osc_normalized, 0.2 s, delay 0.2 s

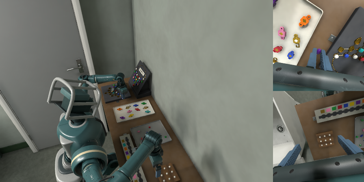R 353 -326 237, 0 0 -100, 0 100 0, 110. L 377 431 66, 1 -1 -100, -25 97 -1, 12. Base. Camera 157 -792 1124, 21 75 -63, 95 -31 -5

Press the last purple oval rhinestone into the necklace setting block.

[0.000, 0.000, 0.000, 0.000, 0.000, 0.000, -1.00, -0.106, 0.224, -0.007, -0.009, -0.005, 0.066, 1.00, 0.000, 0.000, 0.000]
